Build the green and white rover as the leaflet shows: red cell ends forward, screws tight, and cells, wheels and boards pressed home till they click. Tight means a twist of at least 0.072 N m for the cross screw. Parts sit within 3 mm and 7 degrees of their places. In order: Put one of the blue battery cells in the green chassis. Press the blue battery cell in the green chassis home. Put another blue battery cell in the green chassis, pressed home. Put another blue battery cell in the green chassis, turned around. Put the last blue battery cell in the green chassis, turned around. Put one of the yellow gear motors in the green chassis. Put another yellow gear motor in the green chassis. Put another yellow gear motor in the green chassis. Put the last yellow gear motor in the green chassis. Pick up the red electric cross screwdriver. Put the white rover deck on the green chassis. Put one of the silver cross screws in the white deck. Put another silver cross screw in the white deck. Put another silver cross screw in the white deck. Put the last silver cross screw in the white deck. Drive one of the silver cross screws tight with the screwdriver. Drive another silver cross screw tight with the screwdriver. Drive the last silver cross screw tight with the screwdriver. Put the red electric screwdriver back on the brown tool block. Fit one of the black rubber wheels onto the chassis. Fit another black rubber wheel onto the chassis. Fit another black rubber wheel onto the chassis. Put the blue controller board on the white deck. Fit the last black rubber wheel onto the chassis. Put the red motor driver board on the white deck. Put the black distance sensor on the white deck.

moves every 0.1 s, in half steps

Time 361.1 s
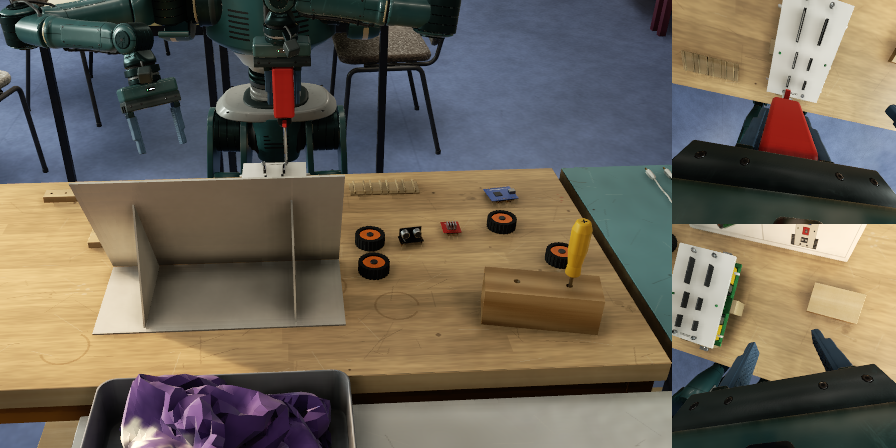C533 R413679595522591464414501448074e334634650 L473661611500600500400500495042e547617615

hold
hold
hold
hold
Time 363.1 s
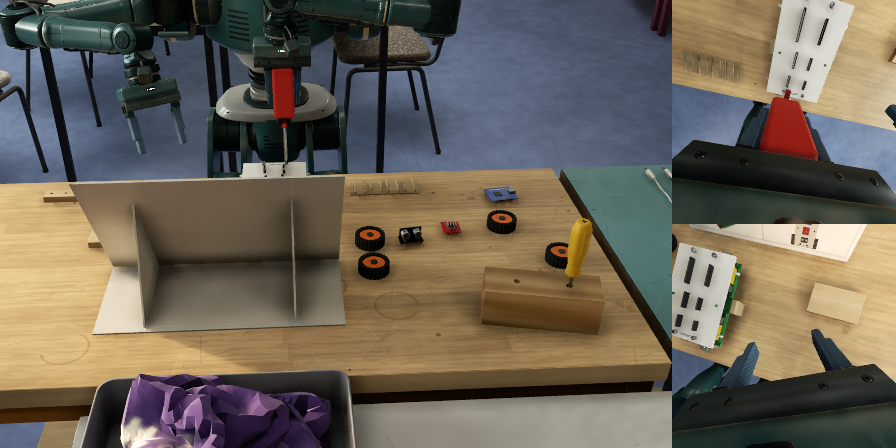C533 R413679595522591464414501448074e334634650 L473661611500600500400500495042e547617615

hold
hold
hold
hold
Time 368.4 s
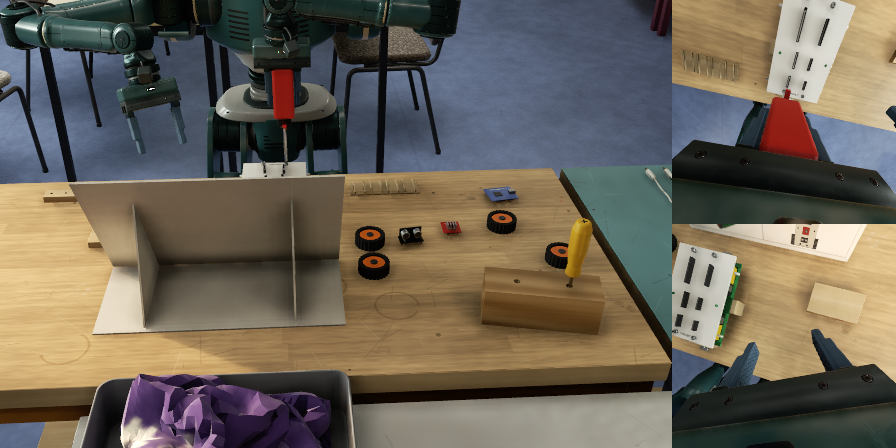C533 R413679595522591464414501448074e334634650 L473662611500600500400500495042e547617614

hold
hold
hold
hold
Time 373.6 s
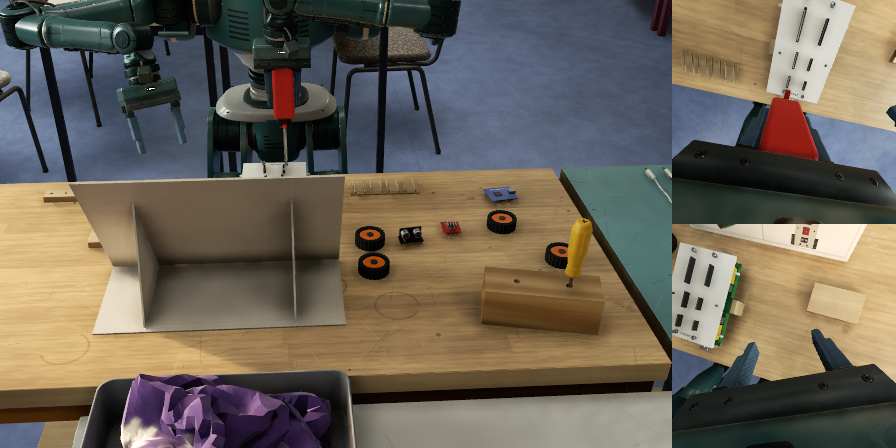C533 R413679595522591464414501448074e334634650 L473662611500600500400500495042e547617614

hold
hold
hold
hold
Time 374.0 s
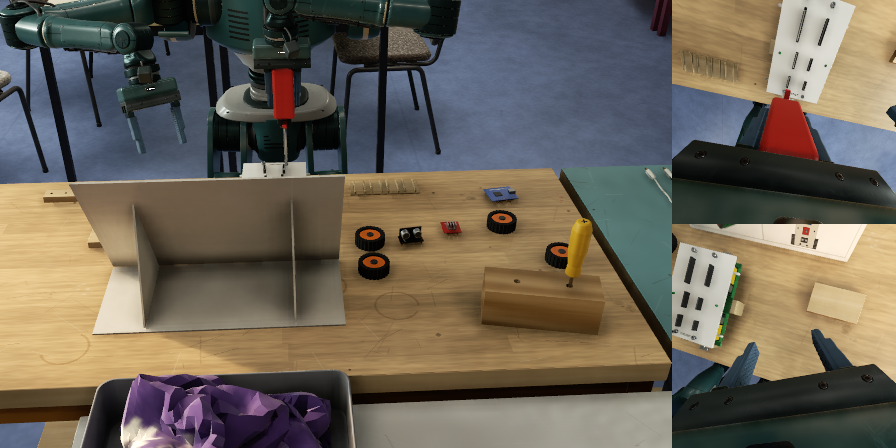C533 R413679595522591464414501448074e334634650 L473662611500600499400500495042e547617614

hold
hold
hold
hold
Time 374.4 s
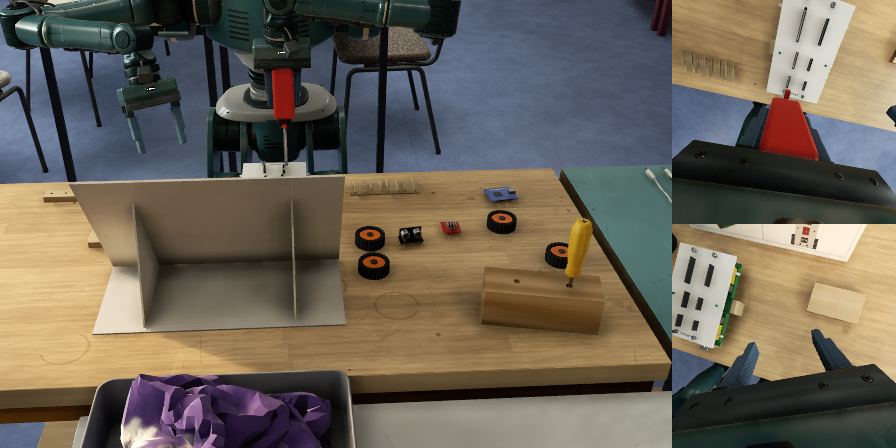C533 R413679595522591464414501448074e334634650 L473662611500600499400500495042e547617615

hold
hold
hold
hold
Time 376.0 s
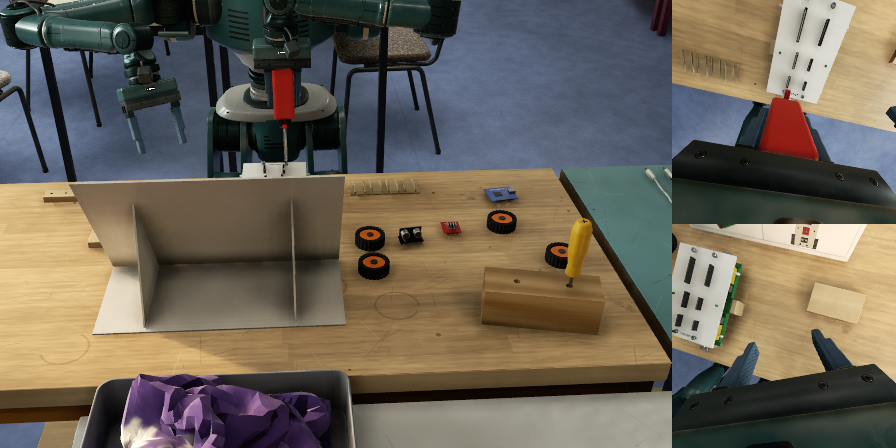C533 R413679595522591464414501448074e334634650 L473662611500600499400500494042e547617615

hold
hold
hold
hold
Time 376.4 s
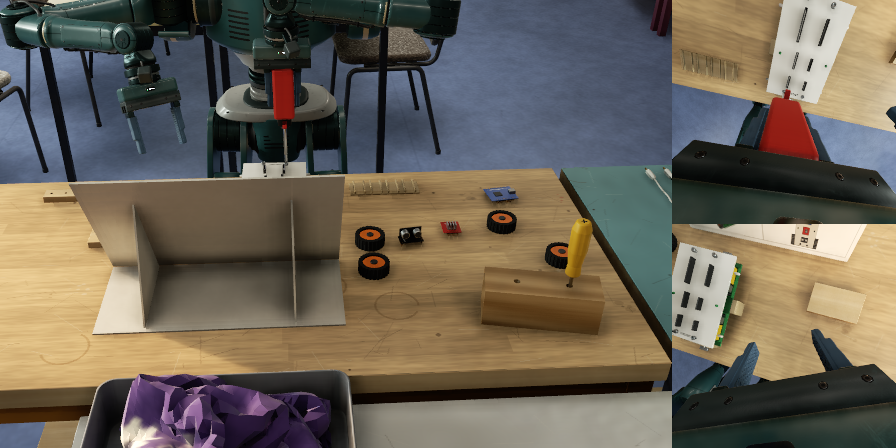C533 R413679595522591464414501448074e334634650 L473662611500600499400500494042e547617614

hold
hold
hold
hold
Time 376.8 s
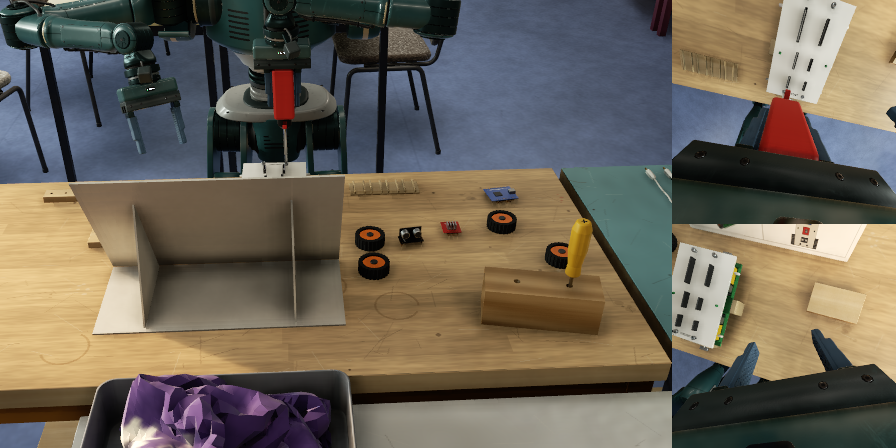C533 R413679595522591464414501448074e334634650 L473662611500600499400500494042e547617614

hold
hold
hold
hold
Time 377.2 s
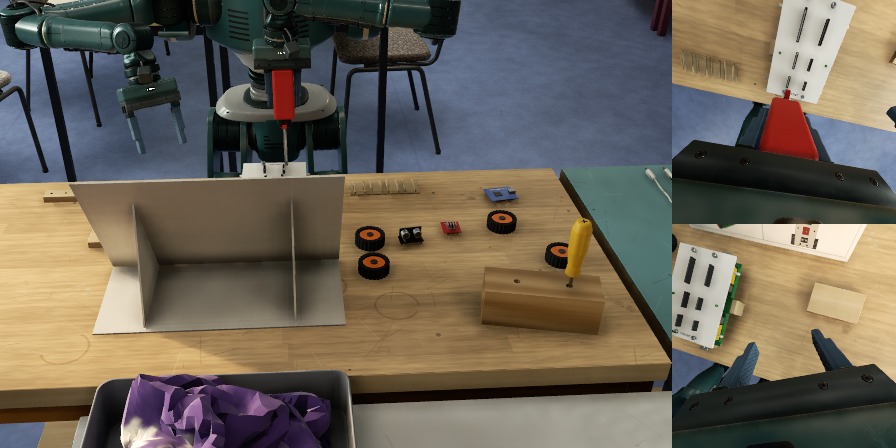C533 R413679595522591464414501448074e334634650 L473662611500600499400500494042e547617615

hold
hold
hold
hold
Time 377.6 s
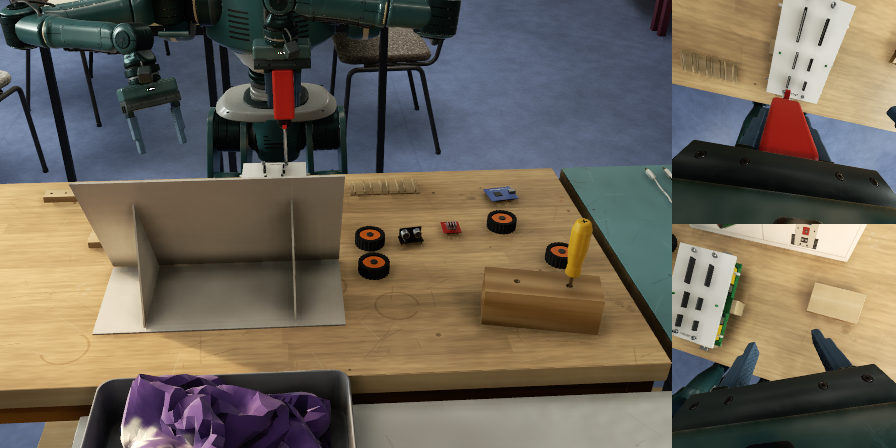C533 R413679595522591464414501448074e334634650 L473662611500600499400500494042e547617614

hold
hold
hold
hold
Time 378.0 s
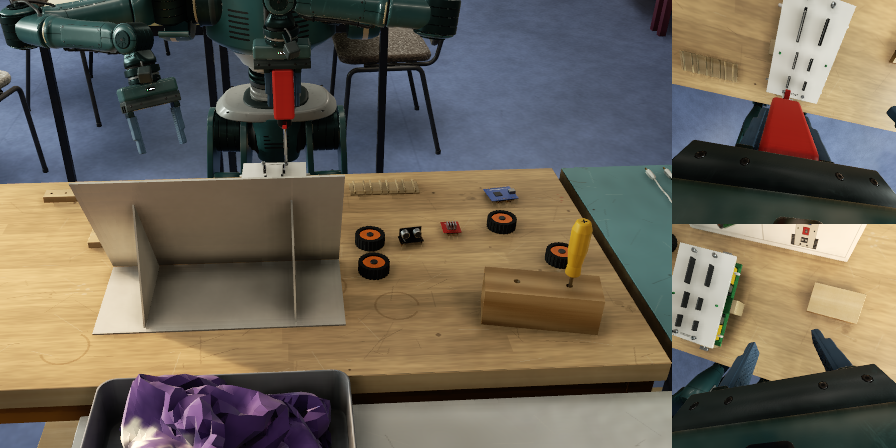C533 R413679595522591464414501448074e334634650 L473662611500600499400500494042e547617614

hold
hold
hold
hold
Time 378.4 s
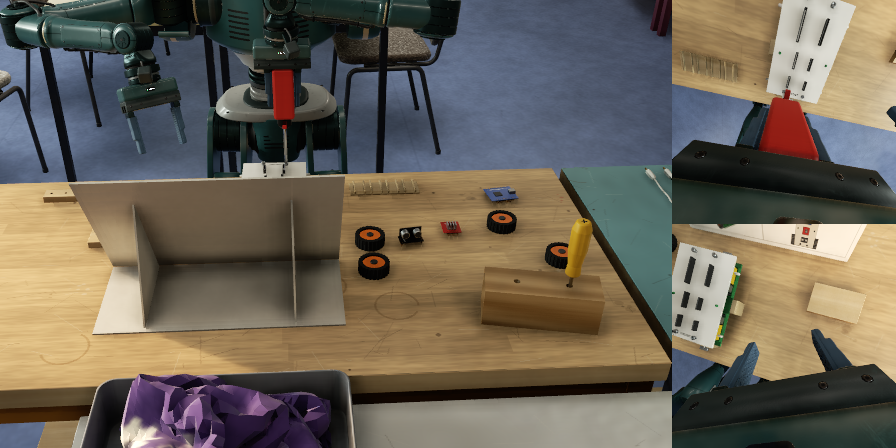C533 R413679595522591464414501448074e334634650 L473662611500600499400500494042e547617614

hold
hold
hold
hold
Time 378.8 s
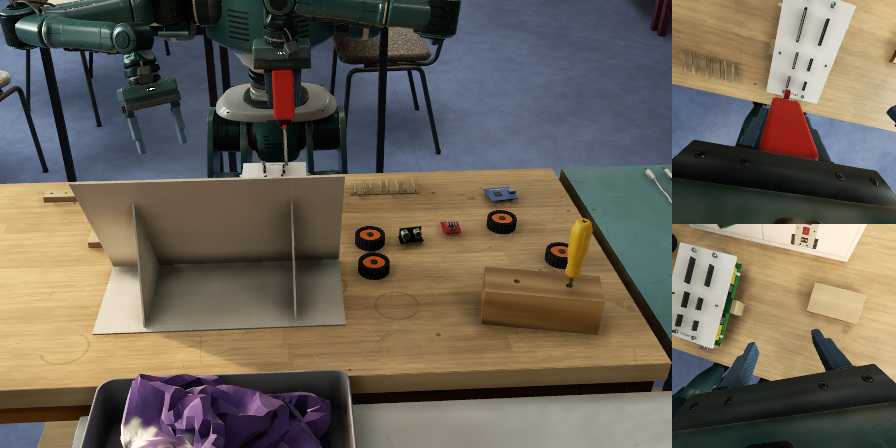C533 R413679595522591464414501448074e334634650 L473662611500600499400500494042e547617614

hold
hold
hold
hold
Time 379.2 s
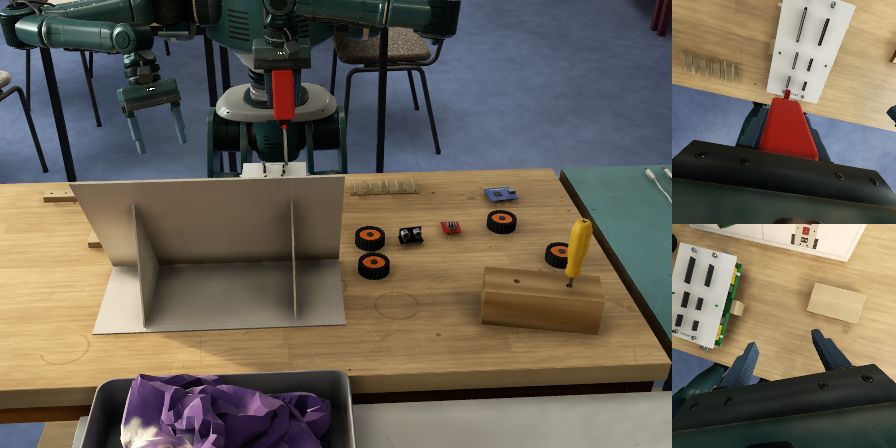C533 R413679595522591464414501448074e334634650 L473662611500600499400500495042e547617614

hold
hold
hold
hold
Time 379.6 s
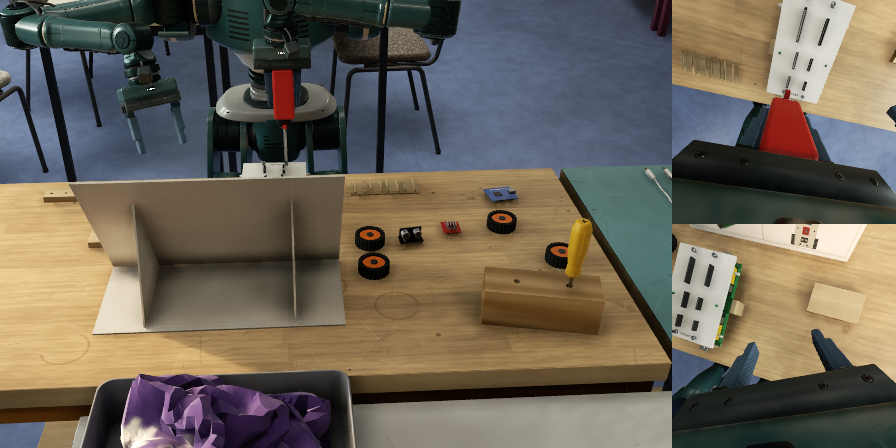C533 R413679595522591464414501448074e334634650 L473662611500600499400500495042e547617614

hold
hold
hold
hold
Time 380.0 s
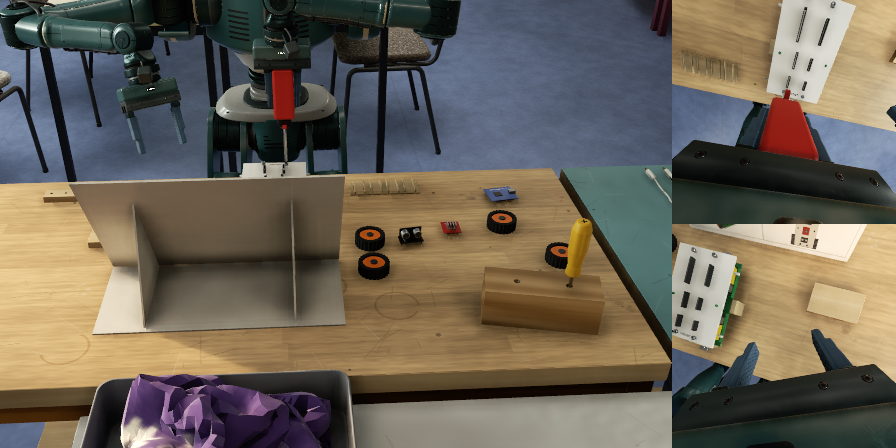C533 R413679595522591464414501448074e334634650 L473662611500600499400500495042e547617614

hold
hold
hold
hold
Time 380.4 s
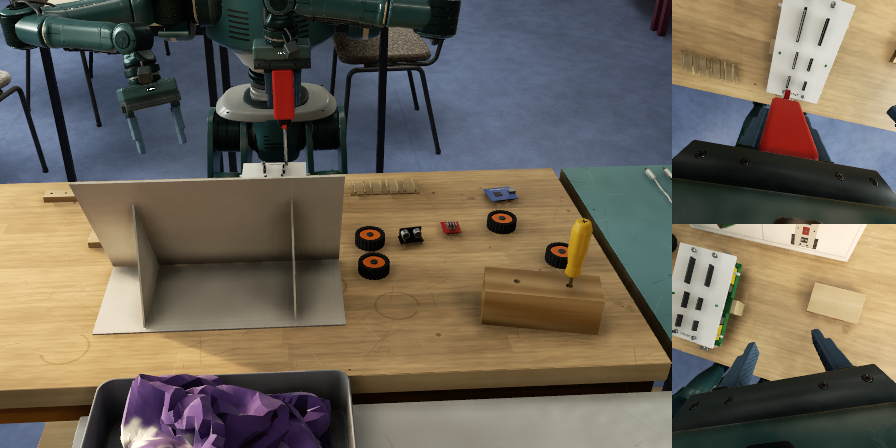C533 R413679595522591464414501448074e334634650 L473662611500600499400500495042e547617615

hold
hold
hold
hold
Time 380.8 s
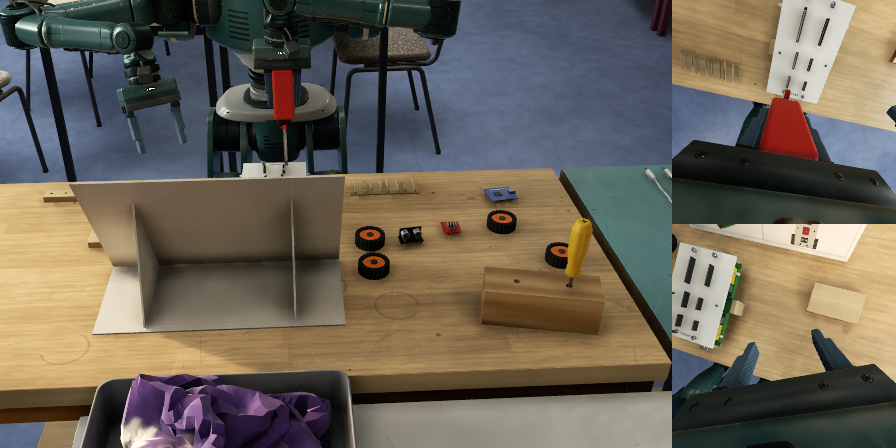C533 R413679595522591464414501448074e334634650 L473662611500600499400500495042e547617615

hold
L500500502
L500496502
L500484502
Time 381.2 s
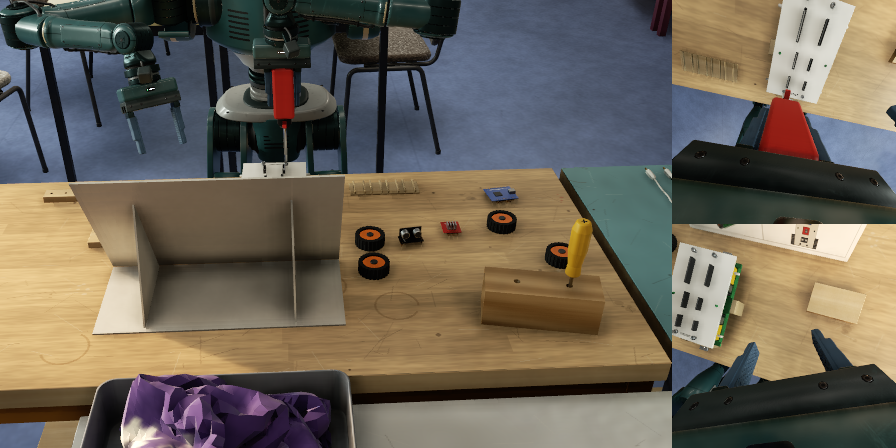C533 R413679595522591464414501448074e334634650 L473662611500600499400500495042e547617615

L498472502
L484470499
R500500500 L470480497
L458488495
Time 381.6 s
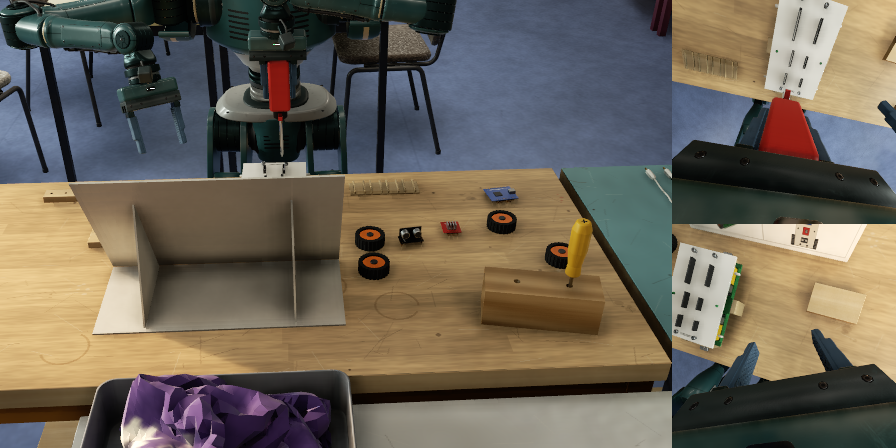C533 R413679595522591464414501448074e334634650 L470658611500600500400500495042e544615614

L454494496
L458500497
L468502498
L484506499
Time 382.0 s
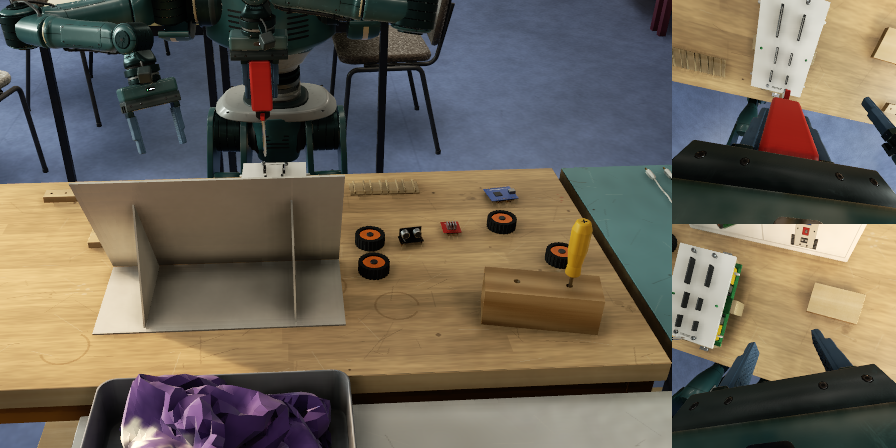C533 R413679594522591464414501448074e334634649 L461658611500600500400500495042e536614612

L496508499
hold
hold
L500500500
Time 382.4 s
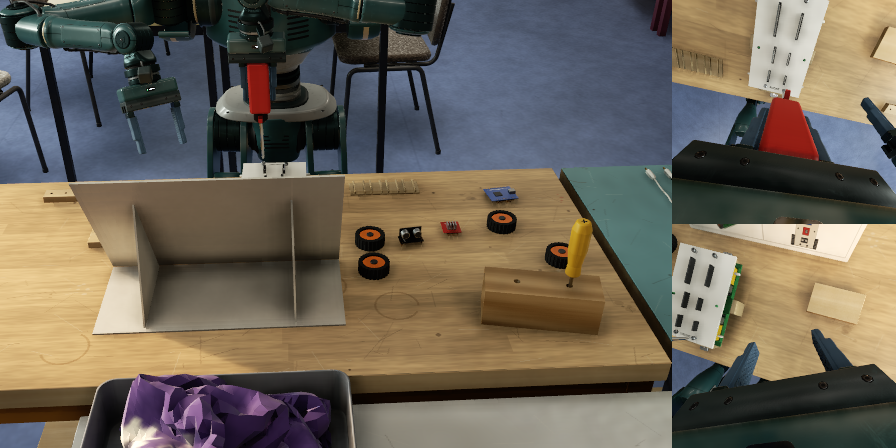C533 R413679594522591464414501448074e334634649 L461659611500600500400500495042e535614611

hold
hold
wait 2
L500500502
L500502502
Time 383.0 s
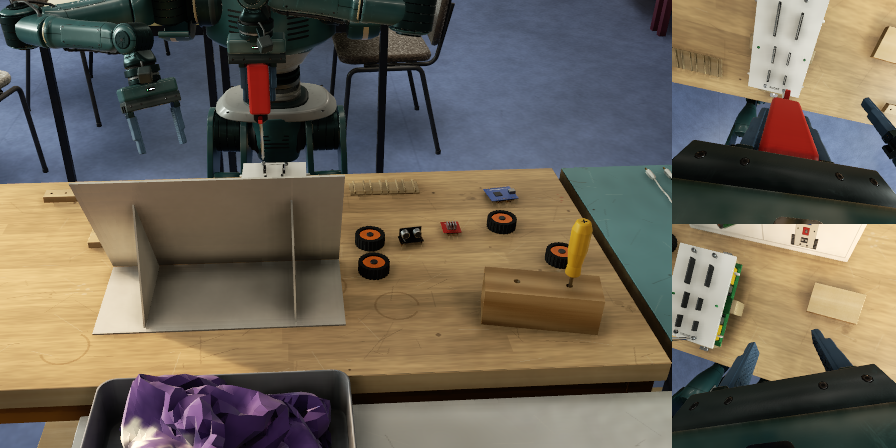C533 R413679594522591464414501448074e334634650 L461659611500600500400500495042e535615611

L500504502
L498506500
L498506500
L500504500
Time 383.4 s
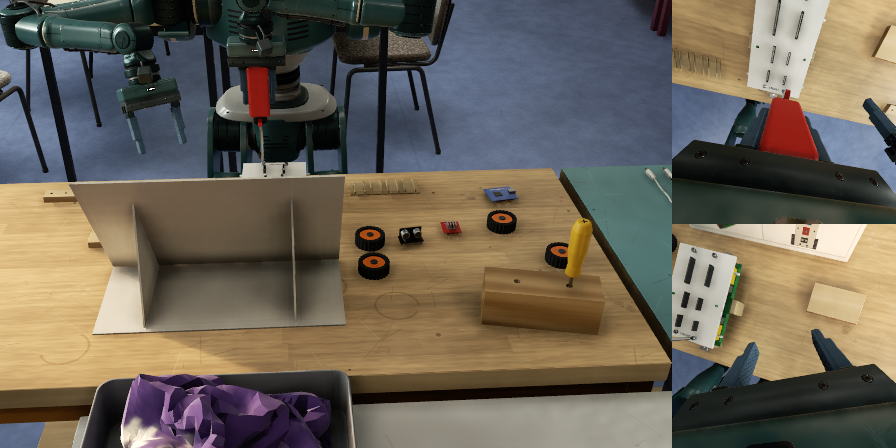C533 R413679594522591464414501448074e334634650 L461661611500600500400500495042e535615611

L500502500
L500502500
L500502500
L500504500
L500506500
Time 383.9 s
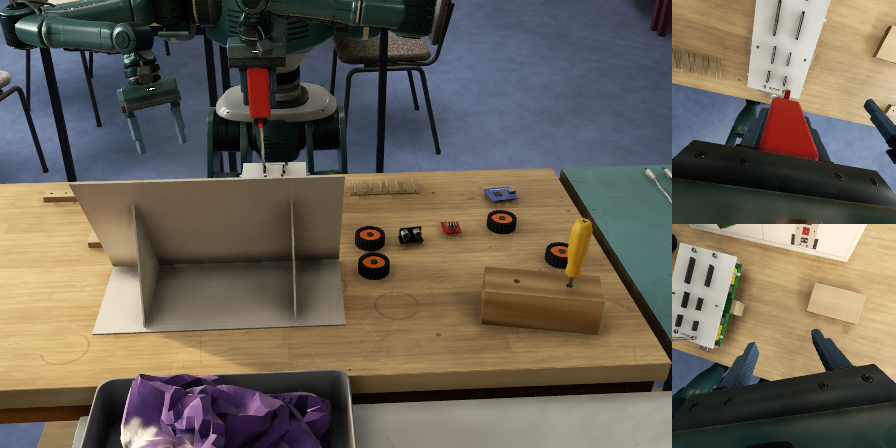C533 R413679595522591464414501448074e334634650 L461661611500600500400500495042e535615611

L500506502
L500508502
hold
hold
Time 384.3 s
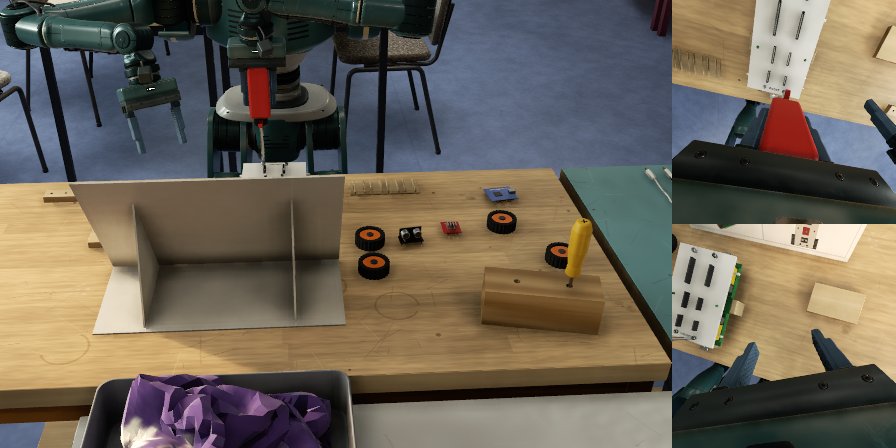C533 R413679595522591464414501448074e334634650 L461661611500600499400500495042e535616611

hold
L500508500
hold
hold
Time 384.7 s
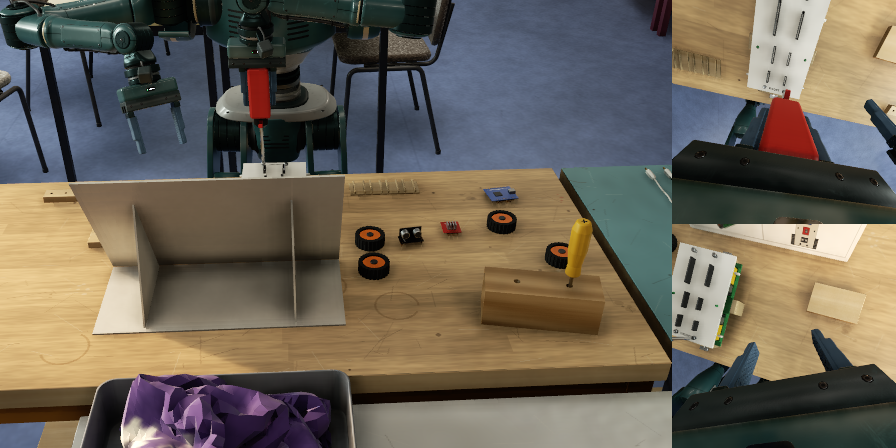C533 R413679595522591464414501448074e334634650 L461661611500600499400500495042e535616611

hold
L500508500
hold
hold
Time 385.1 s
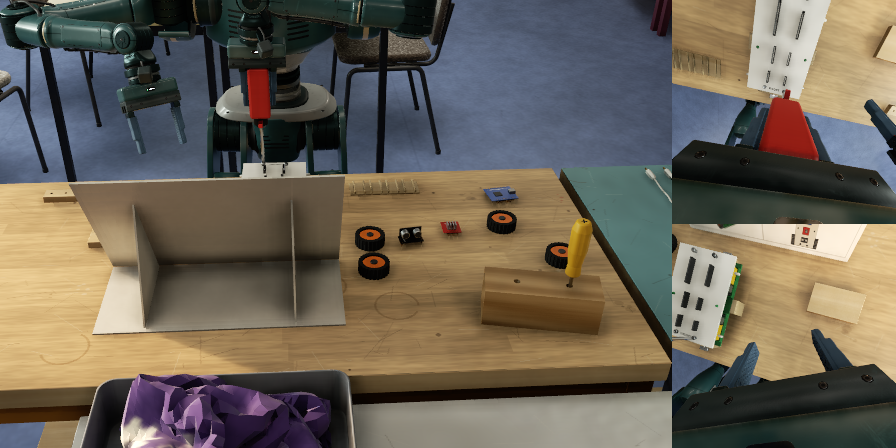C533 R413679595522591464414501448074e334634650 L461662611500600500400500495042e535616611

L500508500
L500510500
hold
hold
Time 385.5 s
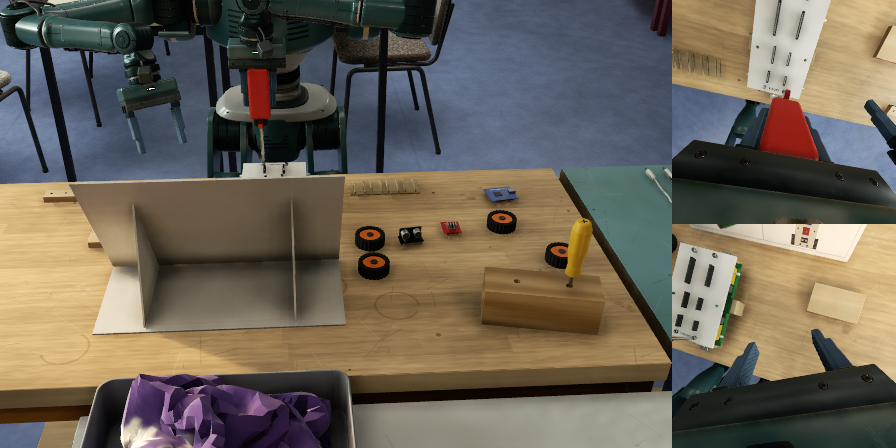C533 R413679595522591464414501448074e334634650 L461662611500600500400500495042e535616611

hold
hold
hold
L500510500
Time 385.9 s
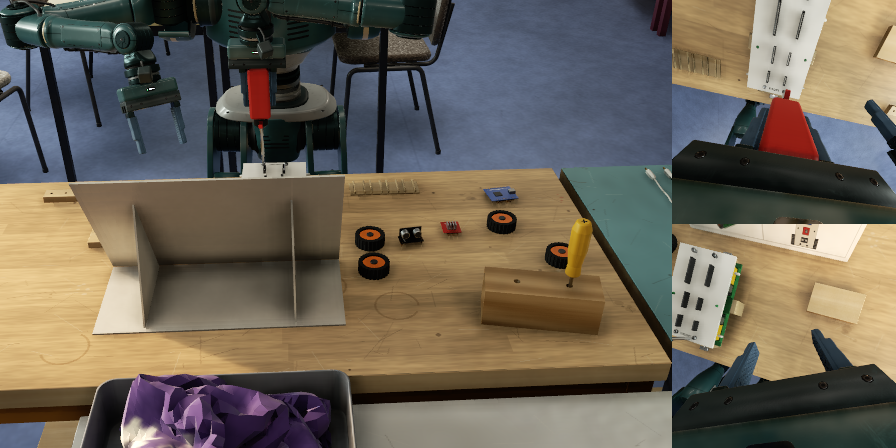C533 R413679595522591464414501448074e334634650 L461662611500600500400500495042e535616611

hold
L500512500
hold
hold
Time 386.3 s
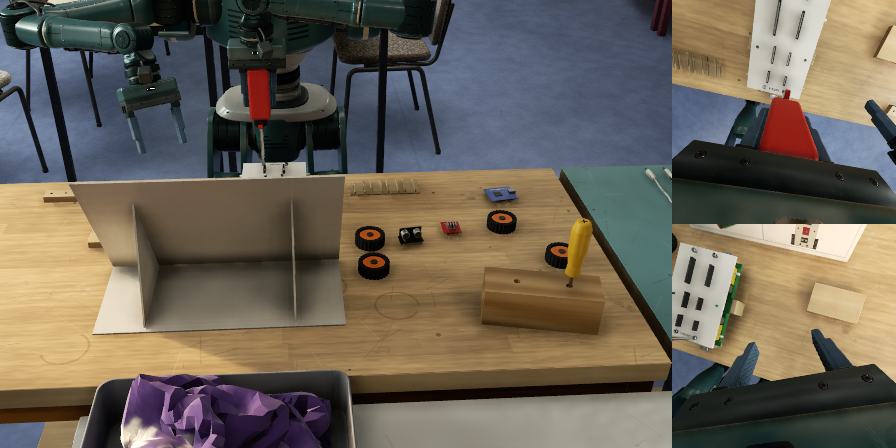C533 R413679595522591464414501448074e334634650 L461662611500600500400500495042e535616611

hold
hold
hold
hold
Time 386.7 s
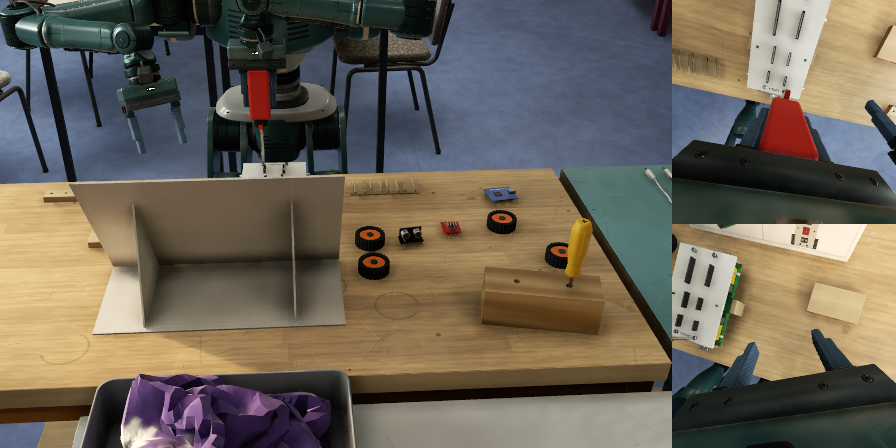C533 R413679595522591464414501448074e334634650 L461662611500600500400500495042e535616611

hold
hold
hold
hold
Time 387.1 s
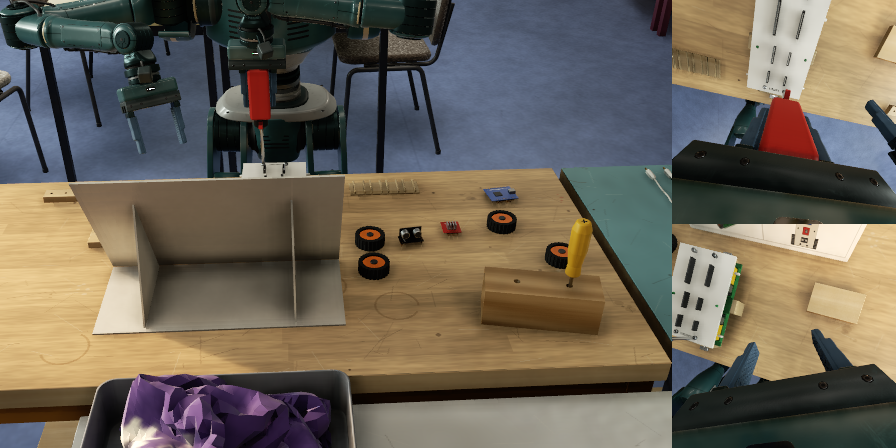C533 R413679595522591464414501448074e334634650 L461662611500600500400500495042e535616611

hold
hold
hold
hold
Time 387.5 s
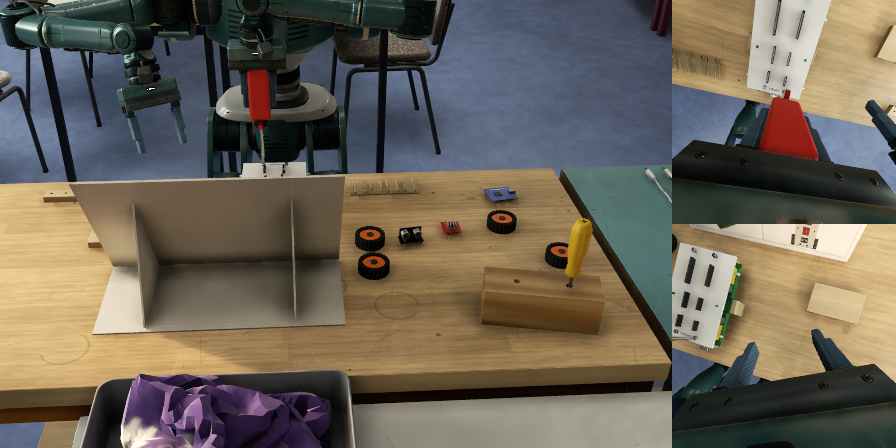C533 R413679595522591464414501448074e334634650 L461662611500600500400500495042e535616611

hold
hold
hold
hold
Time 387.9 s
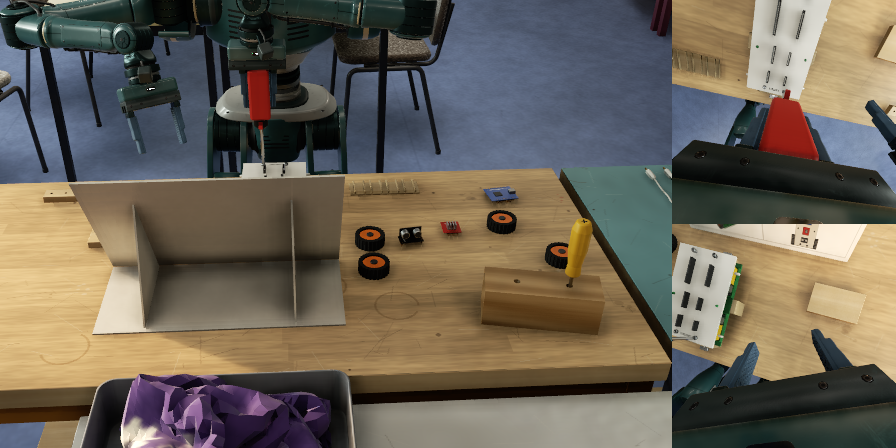C533 R413679595522591464414501448074e334634650 L461662611500600500400500495042e535616611

hold
hold
hold
hold
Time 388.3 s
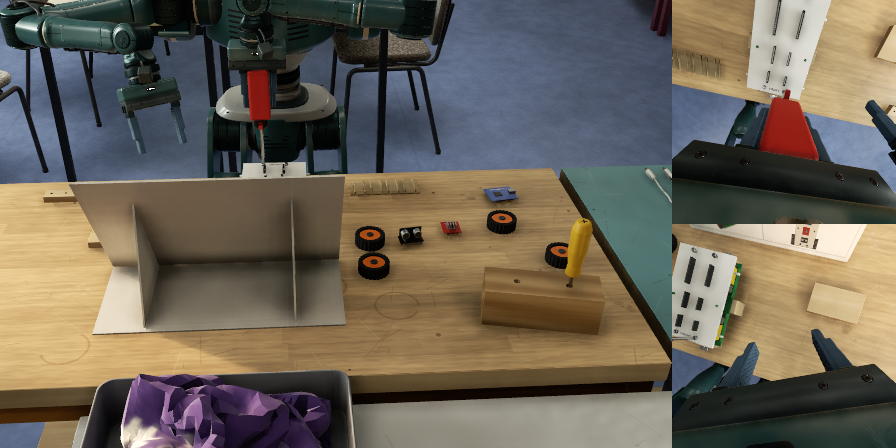C533 R413679595522591464414501448074e334634650 L461662611500600500400500495042e535616611

hold
hold
hold
hold
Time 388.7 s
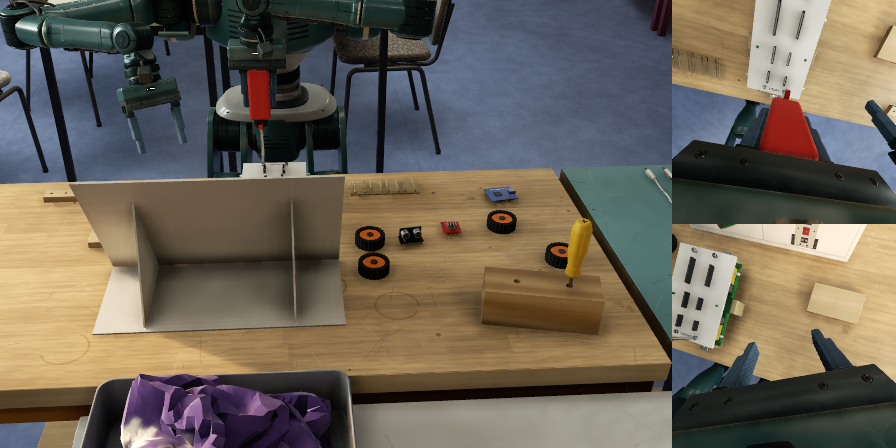C533 R413679595522591464414501448074e334634650 L461662611500600500400500495042e535616611

hold
hold
hold
hold
